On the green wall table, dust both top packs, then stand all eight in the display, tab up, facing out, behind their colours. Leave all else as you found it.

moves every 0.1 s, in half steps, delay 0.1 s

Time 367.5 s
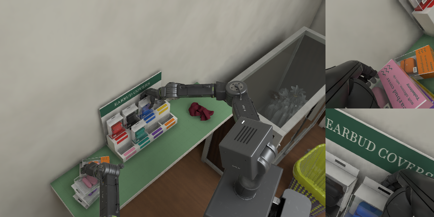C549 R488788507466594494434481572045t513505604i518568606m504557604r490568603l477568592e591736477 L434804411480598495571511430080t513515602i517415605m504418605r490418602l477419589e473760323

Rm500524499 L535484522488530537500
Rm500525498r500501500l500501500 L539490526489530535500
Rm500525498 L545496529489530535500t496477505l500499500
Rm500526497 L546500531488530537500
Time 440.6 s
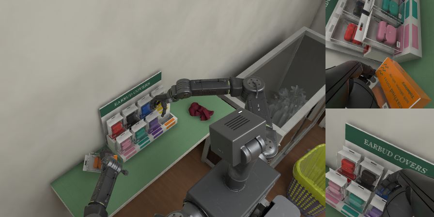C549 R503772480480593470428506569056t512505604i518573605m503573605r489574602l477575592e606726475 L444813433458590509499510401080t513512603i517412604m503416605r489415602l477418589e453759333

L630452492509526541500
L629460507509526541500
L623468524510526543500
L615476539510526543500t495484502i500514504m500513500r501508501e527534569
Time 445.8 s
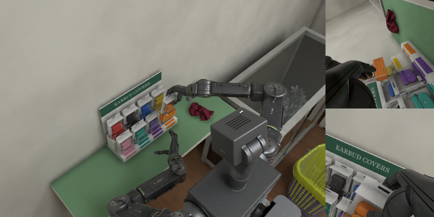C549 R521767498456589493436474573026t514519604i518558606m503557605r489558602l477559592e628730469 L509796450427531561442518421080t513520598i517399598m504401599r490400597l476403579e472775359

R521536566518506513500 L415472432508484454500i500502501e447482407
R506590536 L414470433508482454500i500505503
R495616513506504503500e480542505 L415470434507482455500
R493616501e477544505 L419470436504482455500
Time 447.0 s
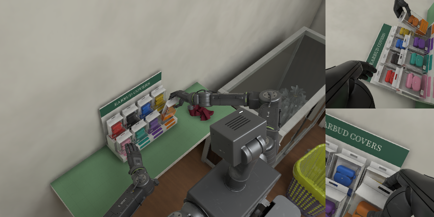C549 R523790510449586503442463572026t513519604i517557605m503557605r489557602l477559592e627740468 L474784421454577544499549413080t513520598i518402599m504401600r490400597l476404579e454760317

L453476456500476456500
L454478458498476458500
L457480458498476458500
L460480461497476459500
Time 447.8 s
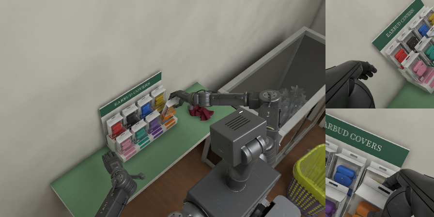C549 R523790510449586503442463572026t512519604i517557605m503557605r489557602l477559592e627740469 L461778408486593533545535418080t513520598i518402599m504401600r490401597l476404579e453748303

L471486470495474457500
L472486471494474459500
L474488473494474459500
L479490478495478466500
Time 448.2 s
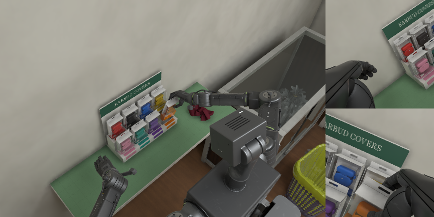C549 R523790510449586503442463572026t512519604i517557605m503557605r489557602l477559592e627740469 L456776403505596529564519425080t513520598i518402599m504401600r490401597l476404579e453743299

hold
L496496493
hold
hold
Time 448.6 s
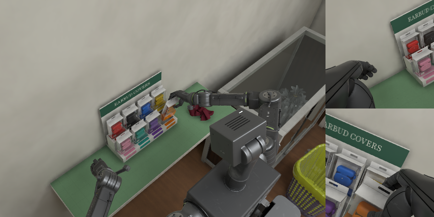C549 R523790510449586503442463572026t512519604i517557605m503557605r489557602l477559592e627740469 L454775401514595528571510430080t513520598i518402599m504401600r490401597l476404579e453741297

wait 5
R489508500500494497500
R479518501499490493500
R479524501499490493500
R487522501
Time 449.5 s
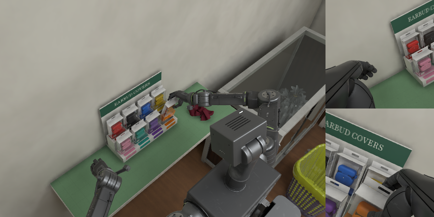C549 R522791510451587502439464571026t512519604i517557605m503557605r489557602l477559592e625740469 L454775401514595528571510430080t513520598i518402599m504401600r490401597l476404579e453741297

R497520500
R506516497 L504498499
R516510496
R521508496
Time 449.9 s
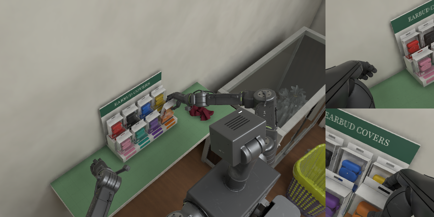C549 R520795510452588500437465569026t512519604i517557605m503557605r489557602l477559592e623740470 L454775401514595528571510430080t513520598i518402599m504401600r490401597l476404579e453741297

R513510499499500496500
R500512503497502491500
R483520502496502484500
R473528504495502480500t499522493l499499500
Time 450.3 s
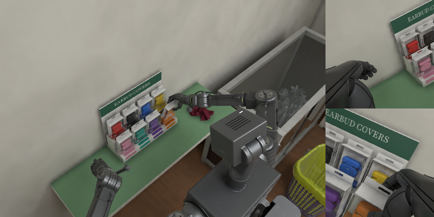C549 R522797510454589500436467570026t512519604i517557605m503557605r489557602l477559592e623740470 L455775401514595528571510430080t513520598i518402599m504401600r490401597l476404579e453741297

R469532505495500480500
R472530508495500483500
R481524507495500489500l500498500
R490516504
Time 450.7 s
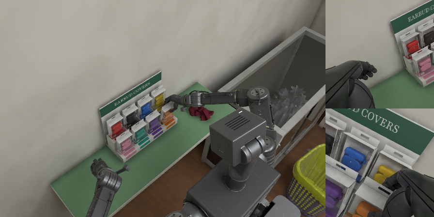C549 R517802511463593497434476571026t512518604i517557605m503557605r489557602l476559592e615739472 L454775401514595528571510430080t513520598i518402599m504401600r490401597l476404579e453741297

R497510503
R499502501499500499500
R500500500
hold
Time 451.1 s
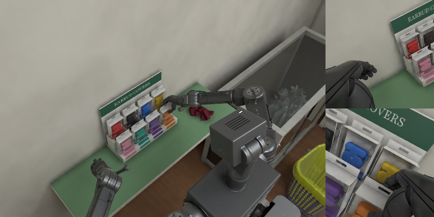C549 R516805512466594495433479571026t512518604i517557605m503557605r489557602l476558592e611739473 L455775401514595528571510430080t513520598i518402599m504401600r490401597l476404579e453741297

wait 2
Rt500512498i500494499m500497500r500498500
R499498499t500499500i500499500m500499500r500499500l500499500
R497498500i500501500m500501500r500501500l500501500
R499494501t500499500i500502500m500502500r500502500l500502500
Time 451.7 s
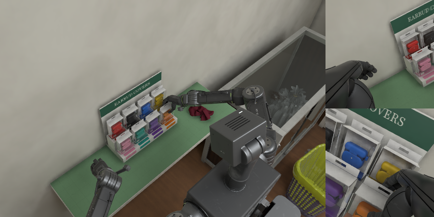C549 R516805512466594495433480572028t512517604i517557606m503557605r489557602l476558592e611738473 L454775401514595528571510430080t513520598i518402599m504401600r490401597l476404579e453741297

R501468499t500499500i500503500m500503500r500503500l500504500e504478502
R506436492501500501500t500501500i500501500m500501500r500501500l500501500e520466500
R515408475504502510500t500496500i500506500m500506500r500507500l500507500e550470494
R525398454507504519500t500498500i500503500m500503500r500504500l500505500e577484485
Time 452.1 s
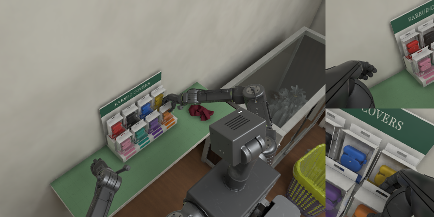C549 R516801512466594495433480571032t512516604i517560606m503560605r489560602l476561592e612736473 L454775401514595528571510430080t513520598i518402599m504401600r490401597l476404579e453741297

R537414423507504524500t500493500i500508500m500508500r500509500l501509499e591498477
R542434396505504523500t500499500i500502500m500502500r500502500l501503499
R538454378500502514500t501494500i500506500m500507500r501506500l500506500
R531460371494502503500t501499500i500501500m500502500r501501500l500502500
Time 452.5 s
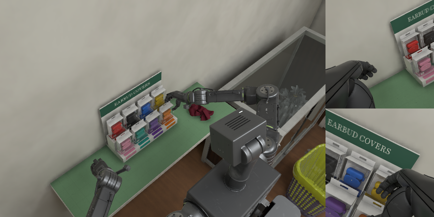C549 R520786502456590500438470572043t512511605i517566606m503566605r489567602l477568592e625734470 L455775401514595528571510430080t513520598i518402599m504401600r490401597l476404579e453741297

R524458372487500490500t500494500i500507500m501507500r500507500l500506500
R518456377484498477500t500498500i500502500m501502500r500502500l500501500
R517458393482496470500t500493500i500507500m500507500r500507500l500506499
R513462413482494470500t500491500i500509500m500509500r500509500l500507498
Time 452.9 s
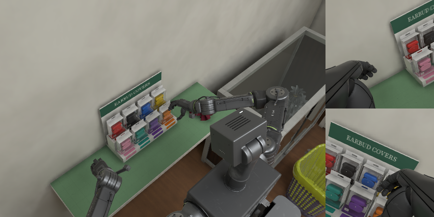C549 R525779482458591496438475574052t512507605i517571606m504571606r489572603l477574592e632733467 L454775401514595528571510430080t513520598i518402599m504401600r490401597l476404579e453741297

R508474442486494477500
Rl500504498
hold
hold
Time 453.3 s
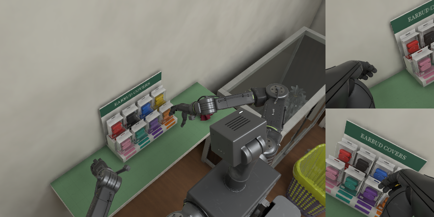C549 R526775470471595488434489574069t512499605i517580606m503580606r489580603l477580590e630730468 L454775401514595528571510430080t513520598i518402599m504401600r490401597l476404579e453741297

hold
hold
hold
hold
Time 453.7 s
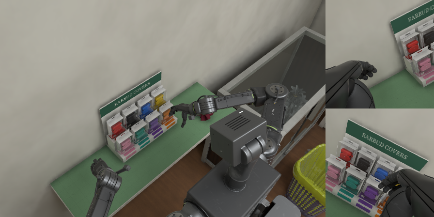C549 R526775470472595487433490574070t512498605i517580606m503580606r489581603l477579590e630730469 L454775401514595528571510430080t513520598i518402599m504401600r490401597l476404579e453741297

hold
hold
hold
hold
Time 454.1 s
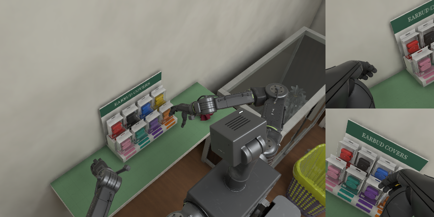C549 R526775470472595487433490574070t512498605i517580606m503580606r489581603l477579590e630730469 L454775401514595528571510430080t513520598i518402599m504401600r490401597l476404579e453741297

done
